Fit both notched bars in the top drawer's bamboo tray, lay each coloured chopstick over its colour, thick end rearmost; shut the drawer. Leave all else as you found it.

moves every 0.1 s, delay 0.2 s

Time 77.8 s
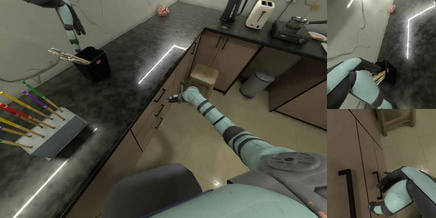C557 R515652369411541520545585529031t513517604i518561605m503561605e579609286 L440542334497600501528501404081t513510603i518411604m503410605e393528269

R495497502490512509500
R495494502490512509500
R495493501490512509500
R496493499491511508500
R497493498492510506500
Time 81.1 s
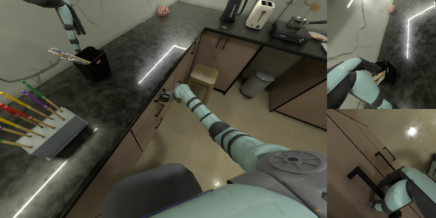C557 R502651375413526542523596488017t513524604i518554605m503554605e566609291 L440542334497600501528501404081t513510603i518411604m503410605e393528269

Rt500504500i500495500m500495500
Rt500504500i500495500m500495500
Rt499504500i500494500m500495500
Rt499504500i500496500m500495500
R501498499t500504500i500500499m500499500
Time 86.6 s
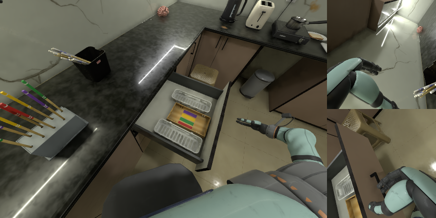C557 R610625318412513546535583543031t513518604i518561605m503561605e612597217 L393531332465575557496559419081t513510603i518411604m503410605e369547236

R498476494517497497500e483512493 L472493497510503507500
R497476493517497497500 L471494496510504508500
R496476491517497496500 L471494496510504508500
R494476489517498496500 L472494497510503507500
R493478489515498497500 L476494498509503506500
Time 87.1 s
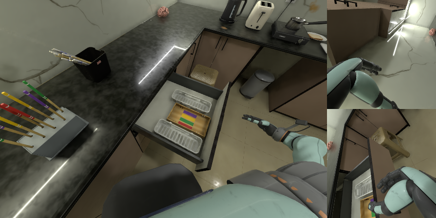C557 R608612314411505545538561569030t513518604i518561605m503561606e603603212 L377528331460557572481571432081t513510603i518411604m503410605e367550222

R493481489513498498500 L480494498508502505500
R495485490509498499500 L486494499506502504500
R497490493506498499500 L491496499504501503500
R498495496 L496497499
hold
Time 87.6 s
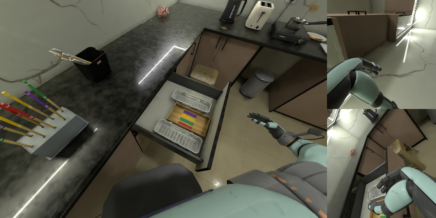C557 R606603309410501543539545581030t513518604i518561605m503561606e598605209 L368525331459544579472577442081t513510603i518411604m503410605e367552218

hold
hold
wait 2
L501497498
hold
hold
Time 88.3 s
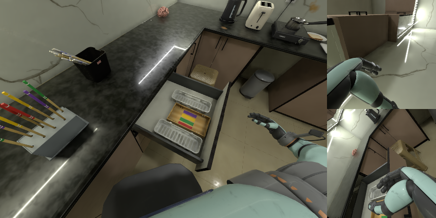C557 R605603309409500542538543582030t513518604i518561605m503561606e597606208 L367525331458543580472577443081t513510603i518411604m503410605e367553217

hold
L500497499
L498493499502500502500
L494487500506500505500
L490480500510501509500e500501501
R500498499 L487473499513501513500e500499501
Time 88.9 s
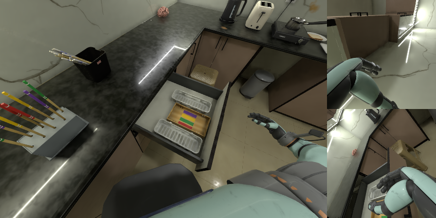C557 R605603309409500542538543582030t513518604i518561605m503561606e597606208 L366522331457539581469578446081t513510603i518411604m503410605e366553218

L485468497515501518500e500499501
L486467495516502523500e500500501
L488471493515503528500
L491478491513504532500e500501502
L494488491509505535500e500501504
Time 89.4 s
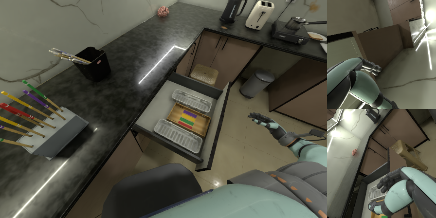C557 R605602309409500542538543582030t513518604i518561605m503561606e597605208 L359507330453503588442574467081t513510603i518411604m503410605e367551218

L496502492502506537500e500500504
L495516493496506537500e500499504
L491531493490507536500e500498504
L486543490483507532500e500498502
L480552486477506528500e500498502
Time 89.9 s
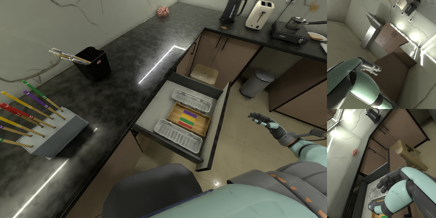C557 R605602309409500542538543582030t513518604i518561605m503561606e597605208 L356507326474472592404521480081t513510603i518411604m503410605e367551218

L476555482474505523500e500498503
L474554477472504516500e500497503
L474551472471503510500e500496503
L477544470472501506500e500496503
L481535470475499503500e500498502
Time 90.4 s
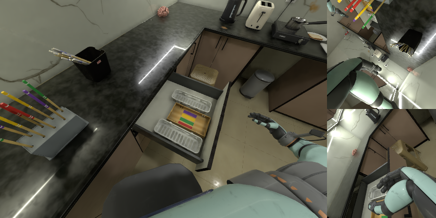C557 R605602309409500542538543582030t513518604i518561605m503561606e597605208 L344538317491508599404472494081t513510603i518411604m503410605e367551219

L485527473479499501500e500497503
L489519479484499500500e501499503
L494511485489499499500e500497502
L498505492493499499500e501498501
L500500497
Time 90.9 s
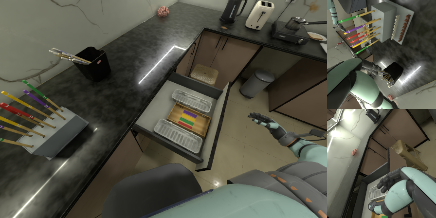C557 R605602309409500542538543582030t513518604i518561605m503561606e597605208 L335556303490544589405469504081t513510603i518411604m503410605e367550220

hold
hold
L515513501495503499500
L528527504490506498500
L530532505487508497500
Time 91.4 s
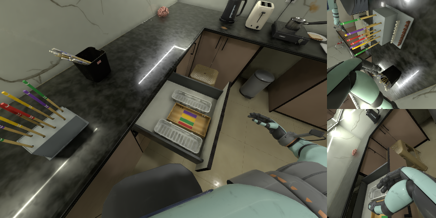C557 R605602309409500542538543582030t513518604i518561605m503561606e597606208 L337560302491551586405471508081t513510603i518411604m503410605e367551220

L528533505487508497500
L527533505487508497500
L526533504487508496500
L525532503488508496500
L526530502488508496500
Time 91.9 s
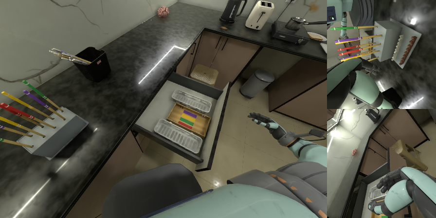C557 R605602309409500542538543582030t513518604i518561605m503561606e597605208 L352580305507570571406481528081t513510603i518411604m503410605e368556224

L526529501488507495500
L526528501489507495500
L524525501490506497500
L522521501492505497500
L518515500494504497500
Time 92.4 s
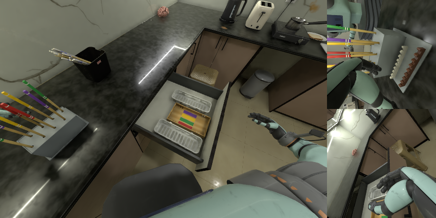C557 R605602309409500542538543582030t513518604i518561605m503561606e597605208 L366597306521583552410496543081t513510603i518411604m503410605e370562232

L513510499496503498500e503509506
L507505499e502507503
hold
hold
hold
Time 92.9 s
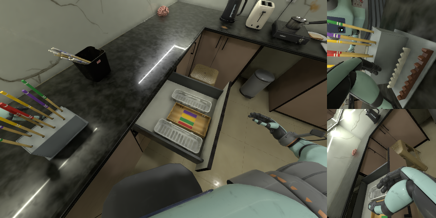C557 R605602308409500542538543582030t513518604i518561605m503561606e597605208 L372602306526585546412501547081t513510603i518411604m503410605e371565234

L501513499
L501527499500501500500
L500523500
L500513499500500501500
R501499499 L501509499
L500507497
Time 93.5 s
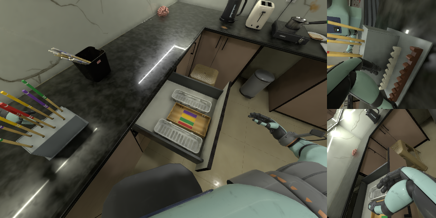C557 R605602308409500542538543582030t513518604i518561605m503561606e597605208 L372611306527585545412502548081t513510603i518411604m503410605e372568235

L495504491
L491500485
L489498481
L489498480
L490498480
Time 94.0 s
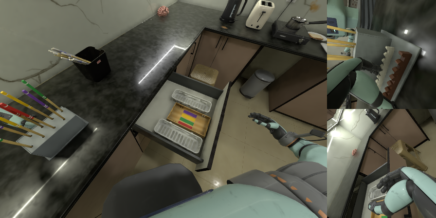C557 R605602308409500542538543582030t513518604i518561605m503561606e597605208 L370615302526585546412501548081t513510603i518411604m503410605e372569232

L489498481
L489498481
L489499481
L489499481
L491499482
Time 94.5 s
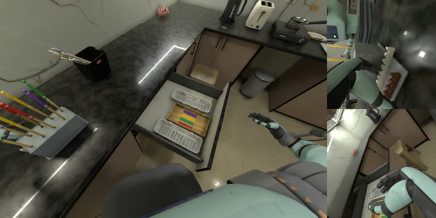C557 R605602308409500542538543582030t513518604i518561605m503561606e597605208 L363615292526585546412501548081t513510603i518411604m503410605e369567224

L495498489
hold
hold
hold
L499490500t500498501i500502501m500503500
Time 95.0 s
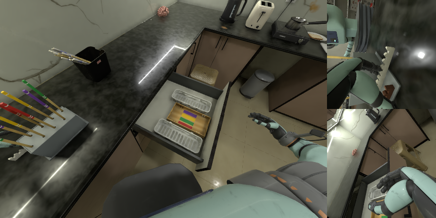C557 R605602309409500542538543582030t513518604i518561605m503561606e597605208 L359615285526585546412501548081t513510603i518411604m503410605e368565220

L498484499t500492501i500508501m500508500
L499489490t500489501i500511501m500512500
L501497481499500500500t500488500i500512500m500512500e499499483
L507499482498500500500t500488500i500511500m500512500
L513500488497500501500t500488500i500511500m500512500
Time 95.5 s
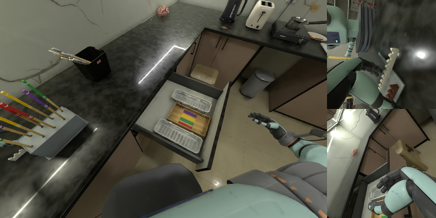C557 R605602308409500542538543582030t513518604i518561605m503561606e597605208 L359611283526585545412501548068t513501605i518421606m503420605e368562216

L515501492497500502500t500486500i500512500m500512500
L515502493497500501500t500487500i500511500m500512500
L515501492497500501500t500496500i500502500m500501500
L514500492497501501500t501485497i500510498m500505499
L509500495498501501500t500498500i500504500m500504500
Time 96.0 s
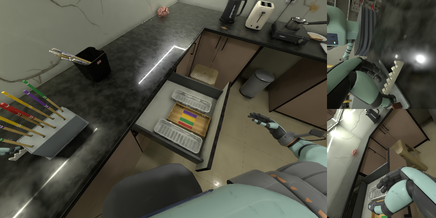C557 R605602309409500542538543582030t513518604i518561605m503561606e597605208 L365613277523588541412502547032t513483605i518438606m504438605e368562209

Lt500494499i500506499m500504499
Lt501483495i500512497m500508498
Lt500502500i500499500m500501500
L501499499
L502506499t499511503i500493502
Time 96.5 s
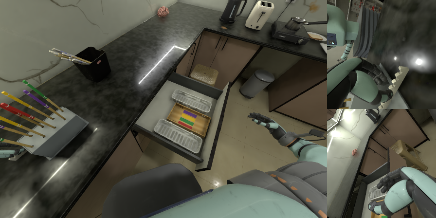C557 R605602309409500542538543582030t513518604i518561605m503561606e597605208 L368613276522590538412501548010t514469602i518449603m504444604e368562208

L503513500500499500500
L502513500
L501509499
L501504499
hold
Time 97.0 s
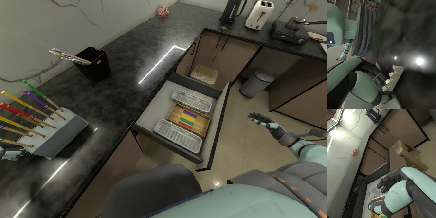C557 R605602309409500542538543582030t513518604i518561605m503561606e597605208 L369618276522590538412502547025t513479605i518442605m504442605e368565208

hold
Lt500495500i500503500m500502500
Lt500493500i500505500m500504500
Li500505500m500504500
Lt500494500i500506500m500504500
Lt500495500i500506500m500504500
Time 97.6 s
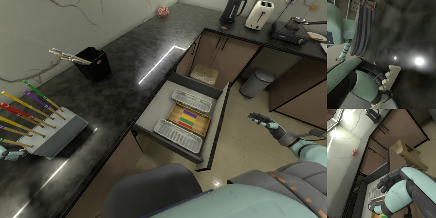C557 R605602309409500542538543582030t513518604i518561605m503561606e597605208 L369619276522590538412501547019t513476605i518445605m504444605e368566208

Lt500495500i500506500m500504501
Lt500494500i500506500m500504501
Lt500496500i500506500m500505500
L500498499t500500499i500501499m500506499
L500495499t500494498i500505498m500502499
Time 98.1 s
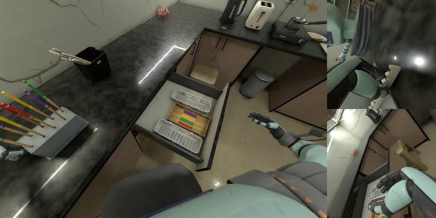C557 R605602309409500542538543582030t513518604i518561605m503561606e597605208 L369619276522590538412501547005t513469605i518452606m504450606e368565208

L500490500t501487496i499507497m500502499
L500483500t502482494i499510496m500502498
L500479500t502483494i499511496m500504498
L501485500m500505497
hold
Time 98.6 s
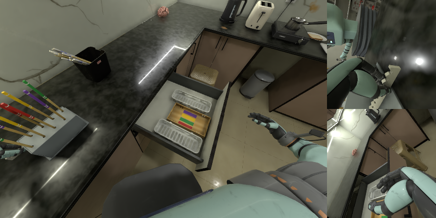C557 R605602309409500542538543582030t513518604i518561605m503561606e597605208 L368614276522590538412501547003t512468605i518454606m503452606e368562207

hold
L500499499
hold
hold
L497496502
L491492507500499500500
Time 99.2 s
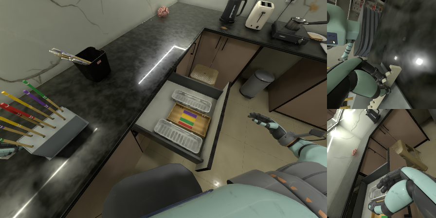C557 R605602309409500542538543582030t513518604i518561605m503561606e597605208 L369612276522590538412502547002t512468605i518454606m503452605e368561207

L486484518499497501500
L485477527499496501500
L495471532499494502500
L508466534499493502500
L517463534499493502500
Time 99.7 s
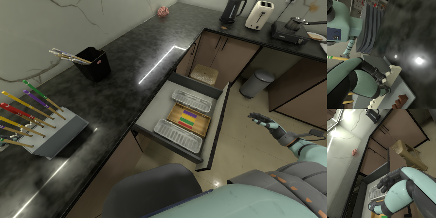C557 R605602309409500542538543582030t513518604i518561605m503561606e597606209 L363606284520590538410502544002t512468605i518454606m503452605e367560217

L521462532499494502500
L521461530499495502500
L520460530499495501500e506494528
L518459531500495501500
L515459531500496501500
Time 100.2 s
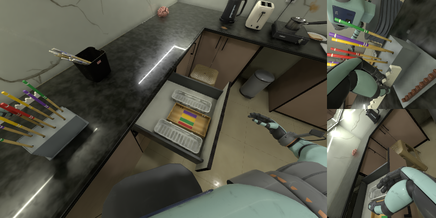C557 R605602309409500542538543582030t513518604i518561605m503561606e597605208 L371585304512592537405499532002t512468605i518454606m503452605e369555233

L511458530500497501500
L508458529500497501500
L504462525
L501468521500499500500
L500476515
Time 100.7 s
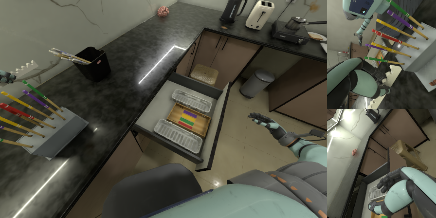C557 R605602308409500542538543582030t513518604i518561605m503561606e597605208 L378565319508593536403498526002t512468605i518454606m503452605e375545248

L499483509501499501500
L499491503
hold
L500498499
hold
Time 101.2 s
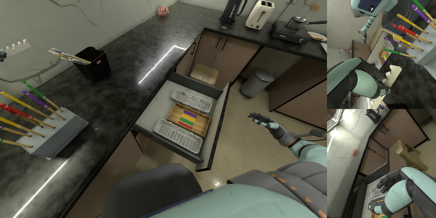C557 R605602308409500542538544582030t513518604i518561605m503561606e597605208 L378553327507593536403498525002t512468605i518454606m503452605e382534259

hold
B500500499
B499497491
B496491477
B493484462
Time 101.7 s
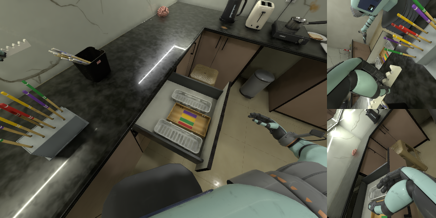C557 R605602308409500542538543582030t513518604i518561605m503561606e597605208 L377553327507593536403498525002t512468605i518454606m503452605e382534259

B490479449
Li499512495m501504499 B488476439
B487474434
B487473433
B488474437
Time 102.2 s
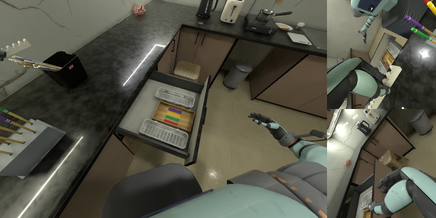C557 R605602308409500542538544582030t513518604i518561605m503561606e599605205 L378553327507593536403498525002t512468605i518454606m504452606e385534261

B489477444
B491482455
B494488470
B497495486
hold
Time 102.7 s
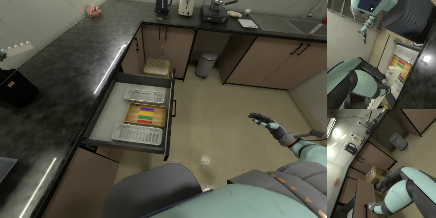C557 R605603308409500542538544582030t513518604i518561605m503561606e596605207 L377553327507593536403497525002t512468605i519454606m504451606e381534259

L496501499
hold
hold
hold
Lt504484494
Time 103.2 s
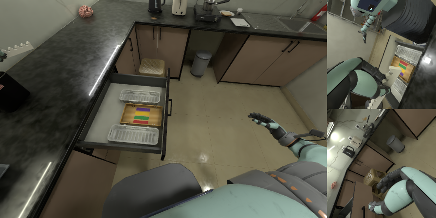C557 R605602308409500542538543582030t513518604i518561605m503561606e598605208 L378554327507593536403498525002t512468605i519454606m504451606e383534259

hold
hold
hold
L521517500500499500500
L541534502501498499500
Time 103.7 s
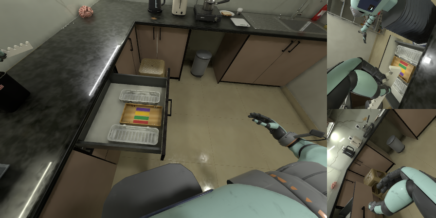C557 R605602308409500542538543582030t513518604i518561605m503561606e597605208 L377553327507593537403498525002t513468605i519454606m504452606e382534259

L546539502501497498500
L547539502501496498500
L549538502501496498500
L550538503501496497500e510548500
L548539503501496497500e515547502
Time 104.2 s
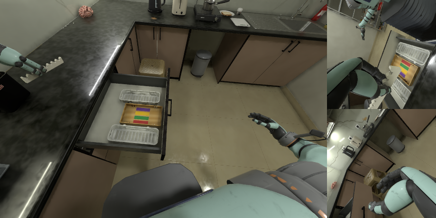C557 R605602308409500542538543582030t513518604i518561605m503561606e597605208 L399572329506592538402498519002t513468605i519454606m504452606e379560254

L546539504501495497500
L546538504501495497500
L547539504501495497500
L548538505501495497500
L547538504500496497500
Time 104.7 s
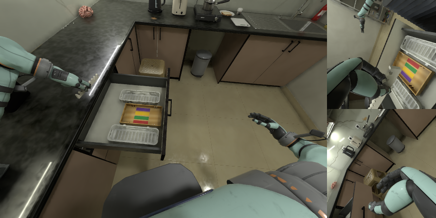C557 R605602308409500542538544582030t513518604i518561605m503561606e597605208 L422592331506592539401502511002t513468605i519454606m504452606e386579254

L546538503500496498500
L545538503501496498500e532531500
L546539503501497498500
L547541503500498499500
L547540504
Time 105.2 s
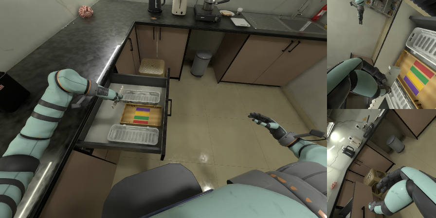C557 R605602308409500542538544582030t513518604i518561605m503561606e597605208 L448614334507591540400506503002t513468605i519454606m504452606e401596255

L547539504
L547540503501500500500
L546540502e532509505
L541535501e521501509
L533528501e514496511
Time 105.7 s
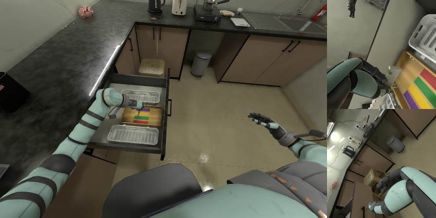C557 R605603308409500542538544582030t513518604i518561605m503561606e597605208 L474637337507591540400508501002t513468605i519454606m504452606e420606257

L523520500e510495509
L515513500e507495507
L507506499m500505497e504497504
Le501499501
L499499499
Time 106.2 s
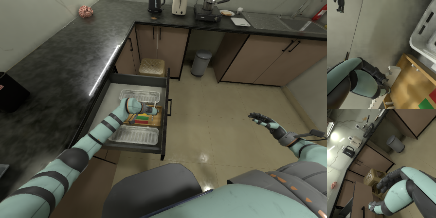C557 R605602308409500542538544582030t513518604i518561605m503561606e597605208 L491651338507591541400508501002t513468605i519454606m504452606e428605262

hold
L499499499
L499502498500499499500
L499507496499498498500
L500509495499498498500
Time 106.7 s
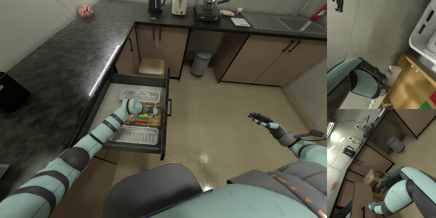C557 R605603308409500542538544582030t513518604i518561605m503561606e597605208 L491653338508591541400508500002t513468605i519454606m504452605e428605262

L500508496
L500504497500499499500
hold
L500498499500500500500
hold
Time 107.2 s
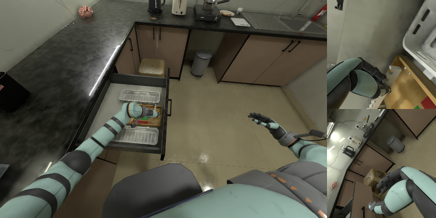C557 R605603308409500542538544582030t513518604i518561605m503561606e597605208 L491657337509591540401510498002t513468605i519454606m504452605e429607260

hold
hold
L499498499
L498498499
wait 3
L500501499
L500503498
